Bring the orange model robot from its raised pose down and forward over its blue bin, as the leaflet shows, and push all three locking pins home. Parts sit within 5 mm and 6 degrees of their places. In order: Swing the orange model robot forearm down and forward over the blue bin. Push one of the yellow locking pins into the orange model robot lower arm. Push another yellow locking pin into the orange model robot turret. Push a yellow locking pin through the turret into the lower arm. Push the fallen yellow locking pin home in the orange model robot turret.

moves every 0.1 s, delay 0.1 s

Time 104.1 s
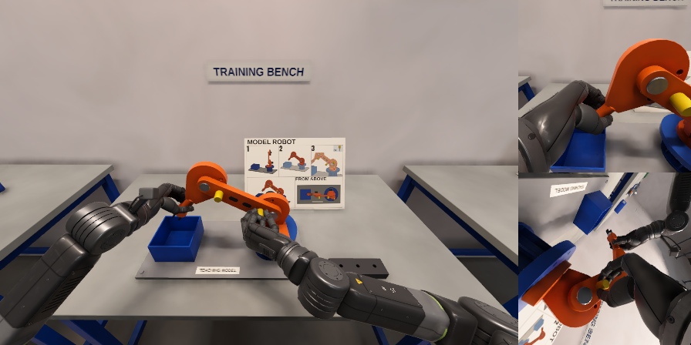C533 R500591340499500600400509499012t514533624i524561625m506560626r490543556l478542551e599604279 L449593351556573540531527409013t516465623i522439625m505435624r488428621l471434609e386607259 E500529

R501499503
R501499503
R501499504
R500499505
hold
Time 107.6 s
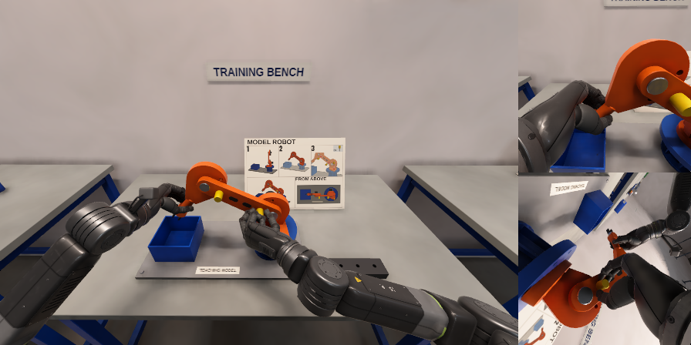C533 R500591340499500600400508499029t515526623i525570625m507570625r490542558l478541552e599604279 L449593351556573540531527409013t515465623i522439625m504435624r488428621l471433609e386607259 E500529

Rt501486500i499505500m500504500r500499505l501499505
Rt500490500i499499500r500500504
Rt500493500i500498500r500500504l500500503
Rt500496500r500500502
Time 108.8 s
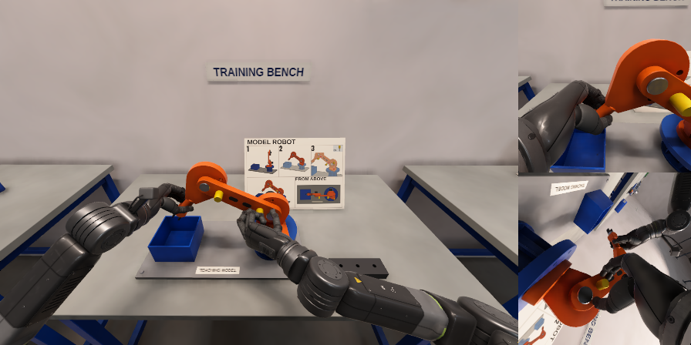C533 R500591340499500600400509499042t515517625i524574625m507575625r490540566l479539559e599604279 L449593352556573540531527409013t515465623i522439625m504435624r488428621l471433609e386607259 E500529

R500500486t500503500e501501498
R500499483
R500499482
R500499483
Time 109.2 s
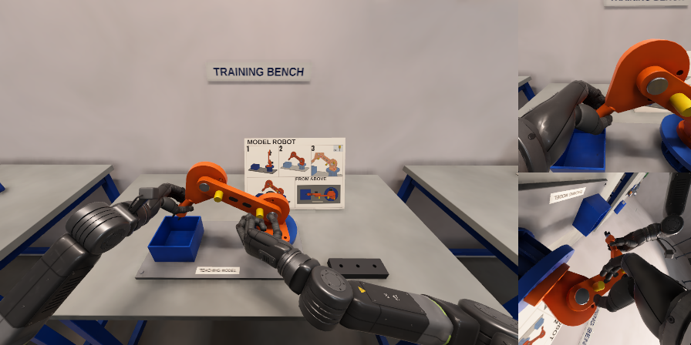C533 R500591334500500600400509500040t516520625i524574625m507575625r490540566l479539559e599605277 L449593351556573540531527409013t515465623i522439625m504435624r488428621l471433609e386607259 E500529

R499499484
R499498488
R500499493
R500499497
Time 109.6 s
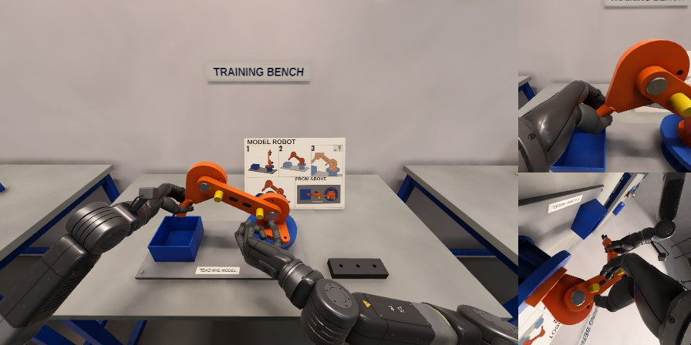C533 R500591329500500600400508500039t516520625i524574625m507575625r490540566l479539559e599607276 L449593351556573540531527409013t515465623i522439625m504435624r488428621l471433609e386607259 E500529

hold
hold
hold
R504498498496501502500
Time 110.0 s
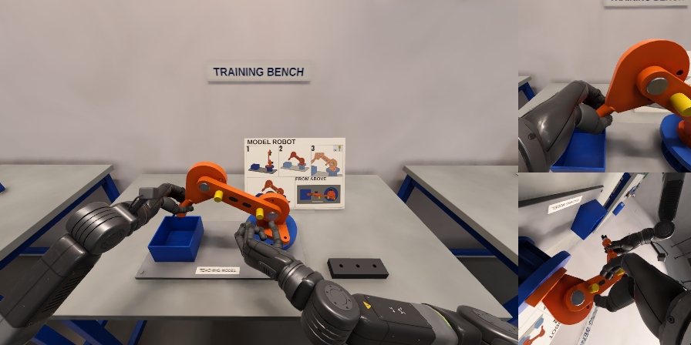C533 R500591329500500600400509500039t516520625i524574625m507575625r490540566l479539559e599607276 L449593351556573540531527409013t515465623i522439625m504435624r488428621l471433609e386607259 E500529

R507497497491503504500 Lt505468485i498516494m500507498r499504499l508499499
R510496496489504505500
R510496497488504506500
R511497497488504506500 L499499499
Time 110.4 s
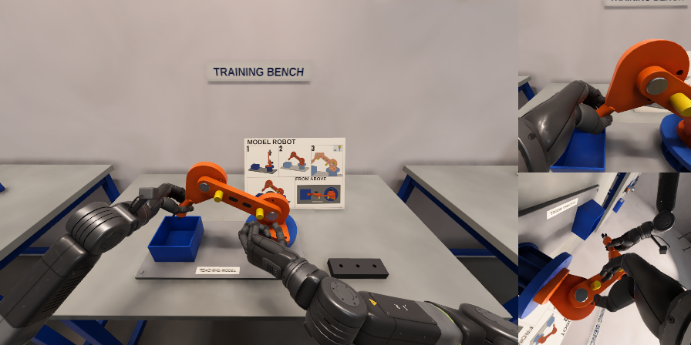C533 R503591328503513599400503503039t516520625i524574625m507575625r490540566l479539559e600606277 L449593351556573540531527409013t515465623i520439625m505435624r487428621l472432609e386607259 E500529

R511497497488504506500
R510498496488504505500
R510498496487504505500
R510497497487505506500
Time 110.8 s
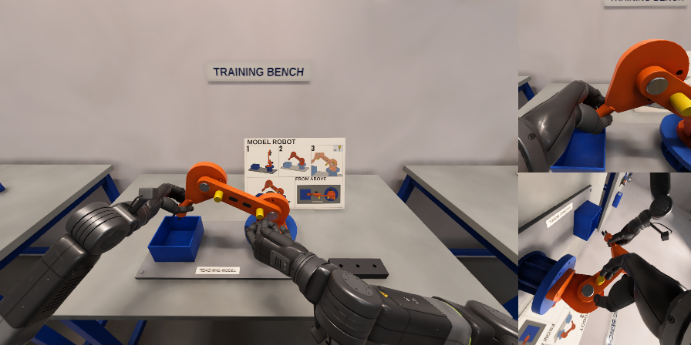C533 R507591327507531595400496509039t516520625i524574625m507575625r490540566l479539559e601604278 L449593351556573540531527409013t515465623i520439625m505435625r487428621l472432609e386607259 E500529

R511497497487505506500
R511497498486505506500
R512497499486504507500
R512496499486505507500
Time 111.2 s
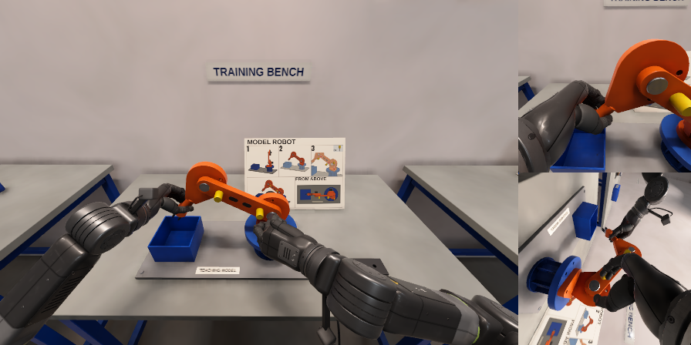C533 R512591326509549587402489516039t516520625i524574625m507575625r490540566l479539559e602602279 L449593351556573540531527409013t515465623i520439625m505435625r487428621l472432609e386607259 E500529

R512496498485505507500
R512496496485505507500
R513497496485505507500 Ll506500499
R513497496485505507500
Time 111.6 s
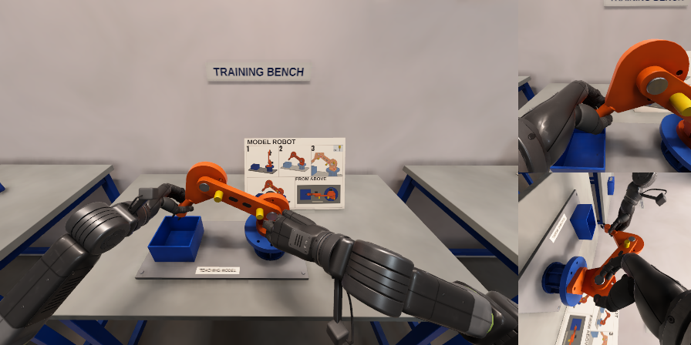C533 R517590325509566575405484526039t516520625i524574625m507575625r490540566l479539559e604599279 L449593351556573540531527409013t515465623i520439625m505435625r487428621l472432609e386607259 E500529

R513497497484505507500
R514497497483506507500 Lt504470485l504502500
R515497497483506507500
R516498497483506508500 Ll502503500
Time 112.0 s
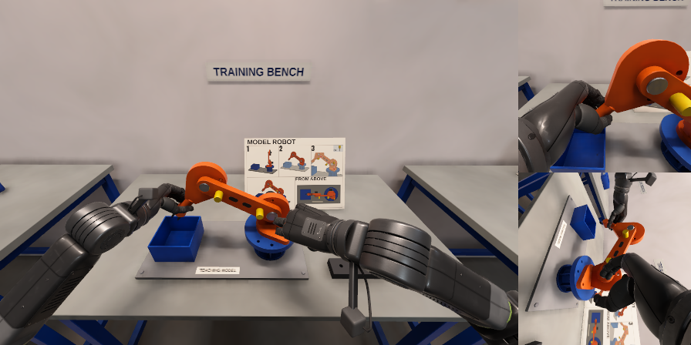C533 R523590323507582557409482537039t516520625i524574625m507575625r490540566l479539559e607595278 L449593351556573540531527409012t515464623i520439625m505435624r487428621l474431609e385607259 E500529

R517499497483506508500
R520501493484506507500
R525504489486507506500 Ll502504500
R534511484489508504500e532490463
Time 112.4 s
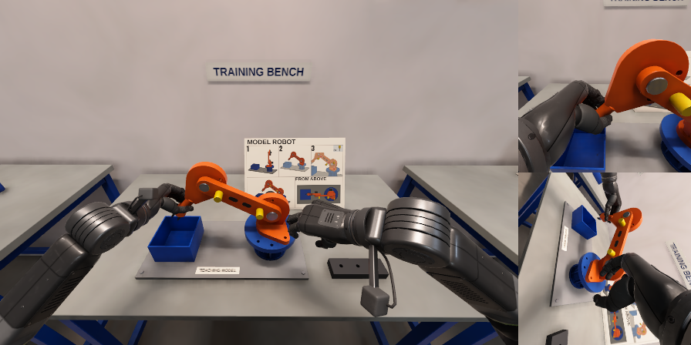C533 R531591320502593537414482548039t516520625i524574625m507575625r490540566l479539559e614593272 L449593351556573540531527409012t515464623i520439625m505435624r487428621l473431609e385607259 E500529

R542517480491508502500
R547519478492509501500 Ll502505499
R545518478492509501500
R537514482493508501500
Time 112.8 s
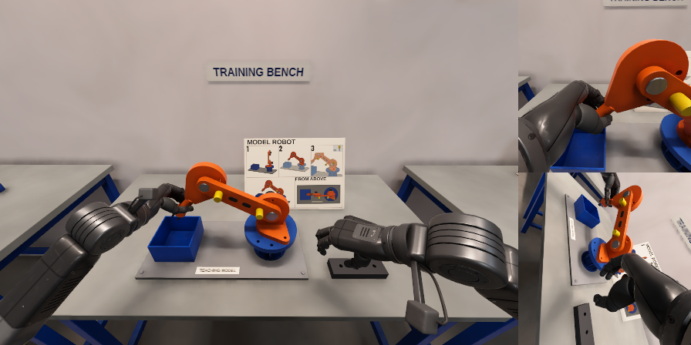C533 R548599312503597526421486560039t516520625i524574625m507575625r490540566l479539559e629585250 L449593351556573540531527409012t515464623i520439625m504435624r487428621l472432609e385607259 E500529

R528510486495506501500
R523508489496504501500
R523508490496504500500 Lm500506497r501504499l501506499
R525509490495505500500e502403471
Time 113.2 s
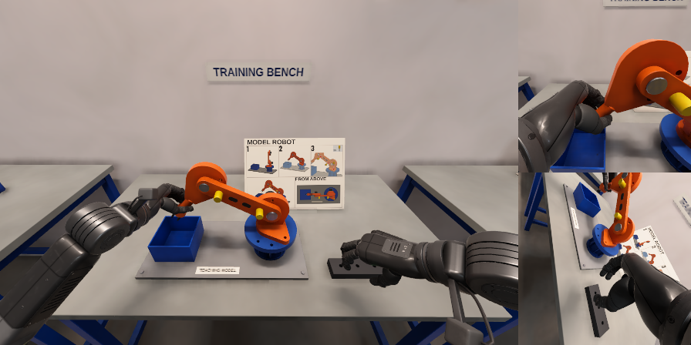C533 R559603307503598520426489566039t516520625i524574625m507575625r490540566l479539559e636561233 L449593351556573540531527409012t515464623i520439625m504435624r487428621l472432609e385607259 E500529

R528510489495505500500e492410475
R531511488495506501500
R536513485494507502500
R540514483493509502500
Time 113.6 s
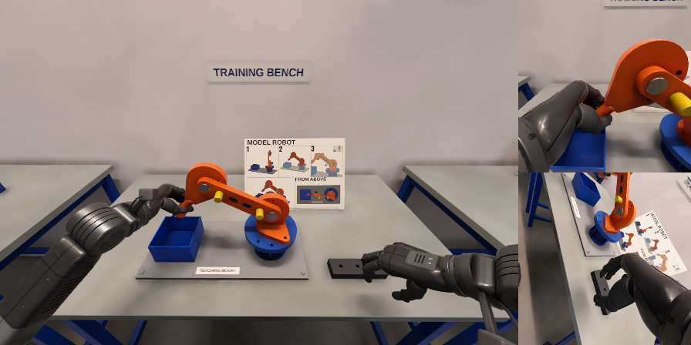C533 R571608302503599512431494573039t516520625i524574625m507575625r490540566l479539559e632531224 L449594351556573540531527409012t515464623i520439625m504435624r488428621l471432609e385607259 E500529

R541515482493509501500
R540515482493508501500
R539514482493508501500
R540513482493508501500
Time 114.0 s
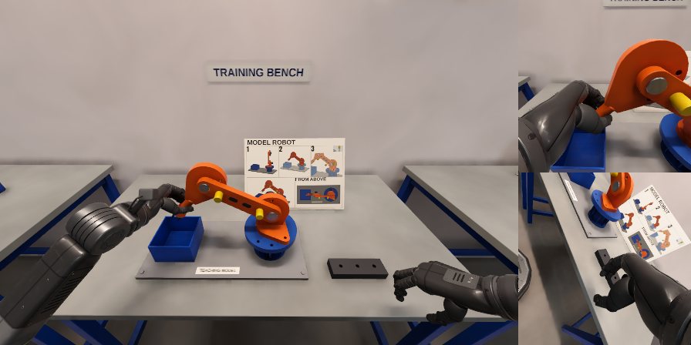C533 R587614294502600502441500581039t516520625i524574625m507575625r490540566l479539559e629524215 L449594351556573540531527409012t515464623i520439625m504435624r488428621l471432609e385607259 E500529

R539513481492507501500
R537513481492507500500
R532515480492507500500
R525519479493506499500
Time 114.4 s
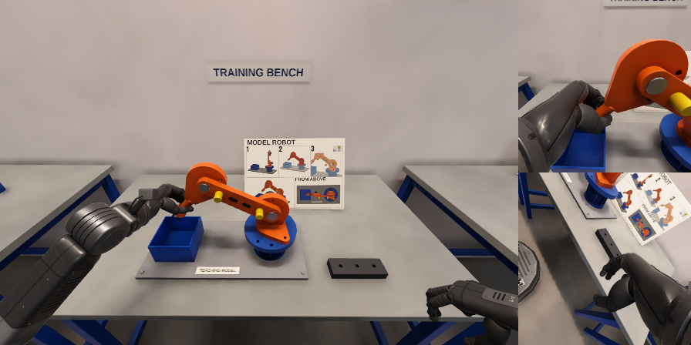C533 R602620286500600492450507586039t516520625i524574625m507575625r490540566l479539559e628526208 L449594352556573540531527409012t515464623i520439625m504435624r488428621l471432609e385607259 E500529

R515524477492506499500 Ll501506500
R509528476491506498500
R505528476491506498500
R504526477491505499500 Li501516494l502508499
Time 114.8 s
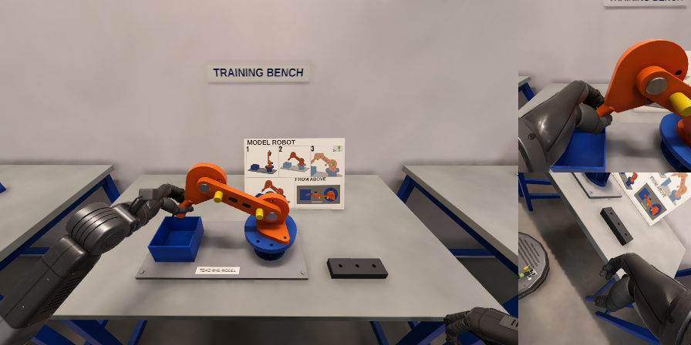C533 R607631277501598481457518588039t516520625i524574625m507575625r490540566l479539559e628525211 L449594352556573540531527409012t515464623i520439625m504435624r488428621l470433610e385607259 E500529

R505526477491505499500
R506527478492505499500
R506527479492505498500
R505524481493505498500 Li498514495l503509498
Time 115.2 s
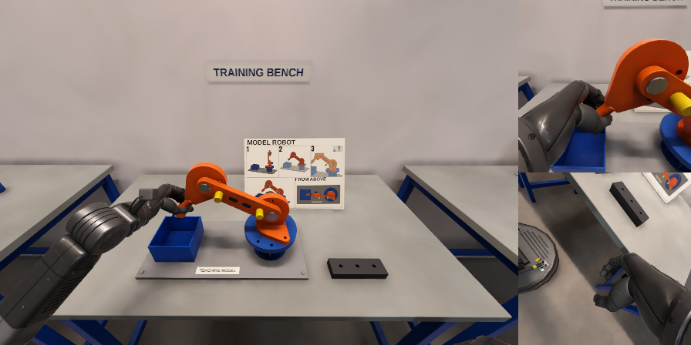C533 R610642267500595469463529589039t516520625i524574625m507575625r490540566l479539559e630526217 L449594351556573540531527409011t515464623i522440625m505436624r488429621l470433610e385607259 E500529

R503515487495503499500
R502506493
hold
hold
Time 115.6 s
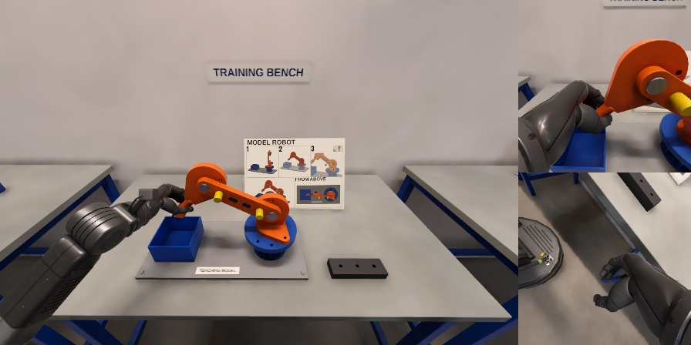C533 R611646263500594465466533588039t516520625i524574625m507575625r490540566l479539559e630527219 L449594351556573540530527409011t515464623i520440625m504436624r488429621l470434610e385607259 E500529

hold
Lm500505498l505508498
hold
R499499501
hold
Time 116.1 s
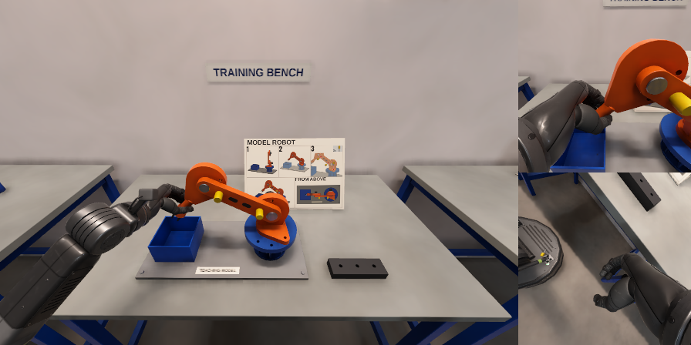C533 R611646264500594465466533588039t516520625i524574625m507575625r490540566l479539559e630527219 L449594351556573540530527409011t515464623i520440625m504436624r488429621l470433610e385607259 E500529

Ll505507499
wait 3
Lt503474488i500513495m500505499r500503500l504505499
Lt501488496i500505498m500502499r500501500l502503500
Lt500501500i500499500m500499500r500499500l500499500
Lt500501500
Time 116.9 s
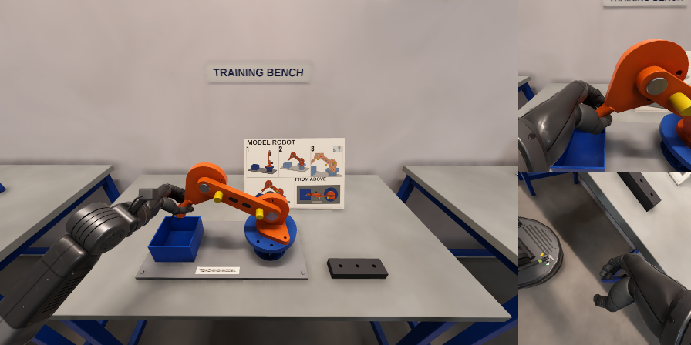C533 R611646264500594465466533588039t516520625i524574625m507575625r490540566l479539559e630527220 L449594352556573540531527409014t515466624i521439625m505435624r488428621l470433610e385607259 E500529

Lt500501500i500499500m500498500r500498500l500498500
Lt500501500i500498500m500498500r500498500l499497500
L499500500t501504500i500495500m500495500r500495500l499495500
Lt501514500i500488500m500488501r500490500l501490500
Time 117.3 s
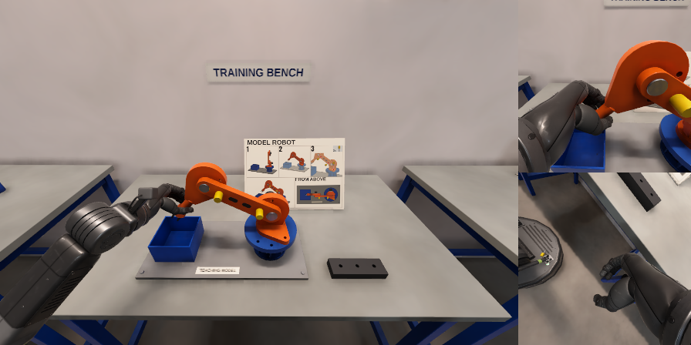C533 R611646264500594465466533588039t516520625i524574625m507575625r490540566l479539559e630527220 L449593352556573540531526409020t515468624i521436625m505432624r488425621l469430610e385607259 E500529

Lt500519500i500484500m500484501r500485500l503487499
Lt500519500i500484500m500484500r500485500l503489500
Lm500491500r500491500l503494500
Lm500497500r500498500l502496500
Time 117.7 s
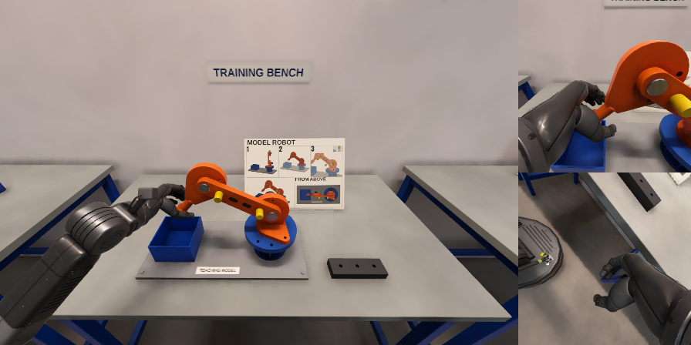C533 R611646264500594465466533588039t516520625i524574625m507575625r490540566l479539559e630527220 L449594351556572540531526409058t515489624i521417625m504414625r488408621l472416610e385607259 E500529

Lm500502500r500502500
Lr500504500
Lr500504500l500499500
Lr500504500
Lr500504500
hold
Lr500501500
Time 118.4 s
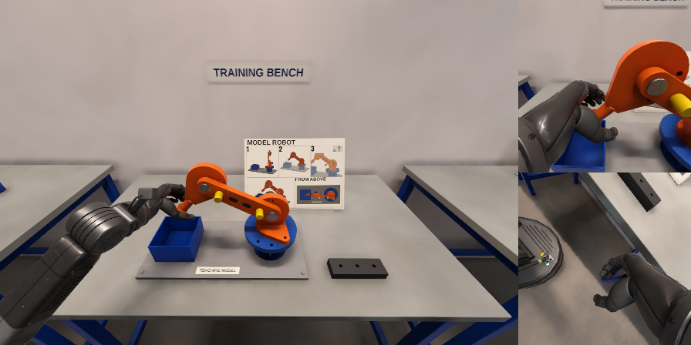C533 R611646264500594465466533588039t516520625i524574625m507575625r490540566l479539559e630527220 L449594351556573540531526409060t515491624i521416625m505416625r488415621l473413609e385607259 E500529

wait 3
L499501501
L498502502
L498502502
L498501501
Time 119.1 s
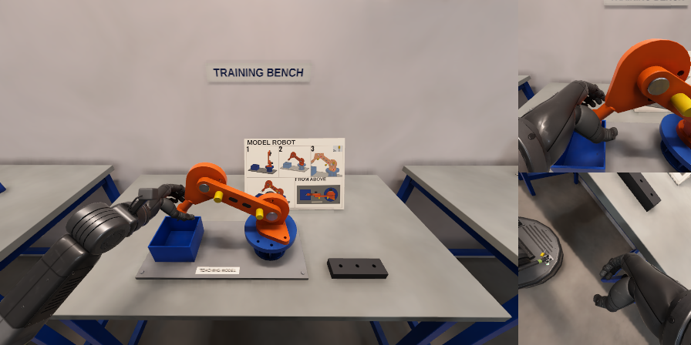C533 R611646264500594465466533588039t516520625i524574625m507575625r490540566l479539559e630527220 L448594352556573540531526409060t515491624i521416625m505416625r488415621l473413609e385607259 E500529

hold
hold
R499500500
L498498500
L494493497
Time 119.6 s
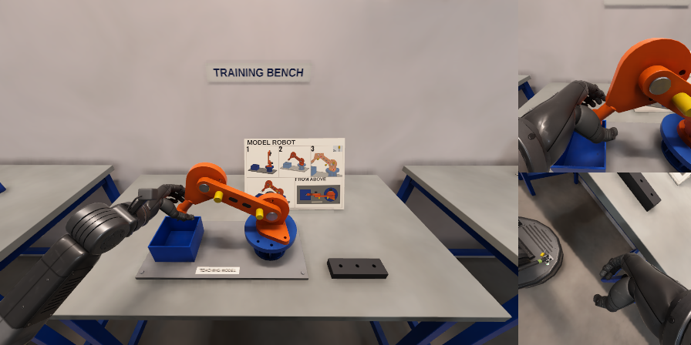C533 R611646264500594465466533588039t516520625i524574625m507575625r490540566l479539559e630527220 L448594352556573540531526409060t515491624i521416625m505416625r488415621l473413609e385607259 E500529

L490487493
L487483491
L487483490
L486482491
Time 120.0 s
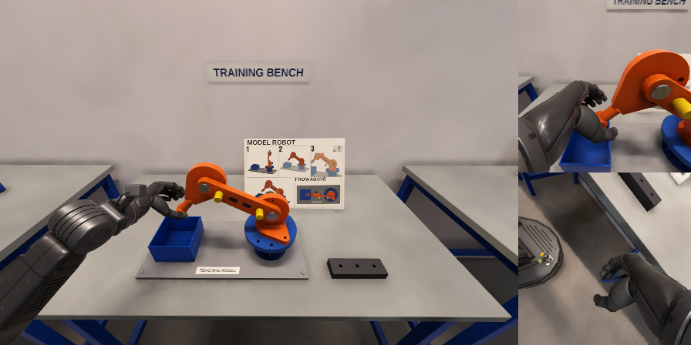C533 R611646264500594465466533588039t516520625i524574625m507575625r490540566l479539559e630527220 L444588348556572540531526409060t515491624i521416625m505416625r488415621l473413609e381603257 E500529

L486483491501501501500
L487485489502504506500
L488488485503508510500
L488490482504510513500
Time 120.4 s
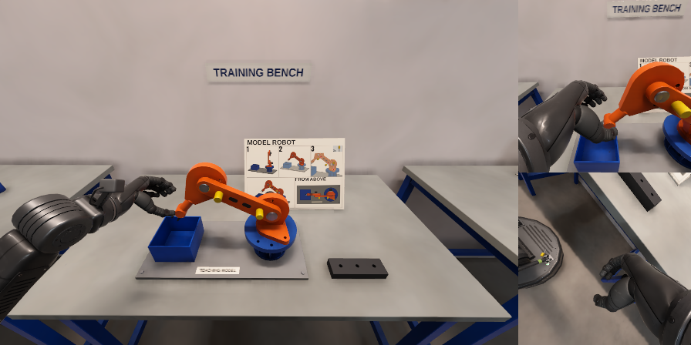C533 R611646264500594465466533588039t516520625i524574625m507575625r490540566l479539559e631527220 L439583344553575539525530408060t515491624i521416625m505416625r488415621l473413609e375597252 E500529

L487490480504510513500
L487490479504510514500
L487490479504510514500
L489490479504510514500
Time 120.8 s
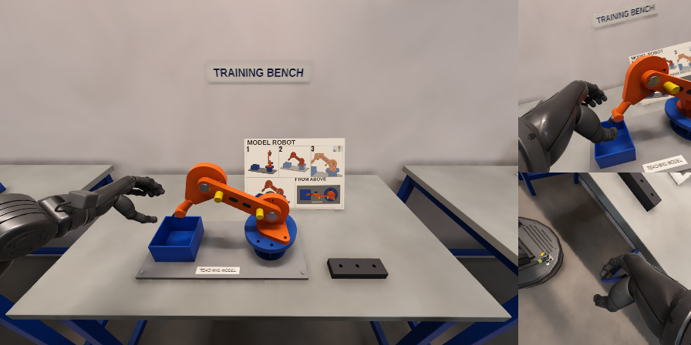C533 R611646264500594465466533588039t516520625i524574625m507575625r490540566l479539559e631527220 L434579335543582537505539408060t515491624i521416625m505416625r488415621l473413609e368586243 E500529

L489490480504510513500
L490490481504510513500
L489491482503510513500
L489491483503509512500
